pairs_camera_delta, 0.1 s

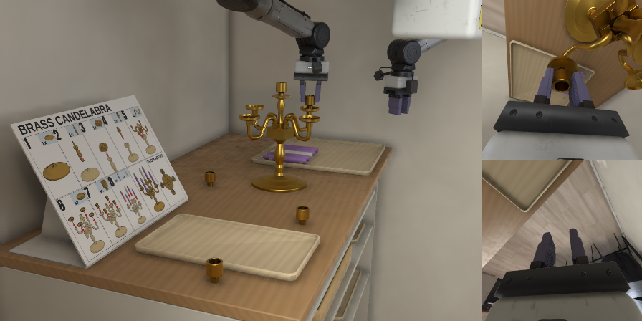R 481 -154 1618, -1 96 26, 79 -15 59, 28. L 199 -181 1523, -1 97 26, -98 -5 17, 29. Base. Camera 1321, 1 -97 -26

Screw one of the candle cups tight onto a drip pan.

R: position x=+0 y=+0 z=+0 rotation rx=+0.0 ry=+0.1 rz=+0.1 | L: position x=+0 y=+1 z=+0 rotation rx=-0.1 ry=+11.6 rz=+3.2 grip=+15 | base forward=+0 left=+0 turn_left=+0.0
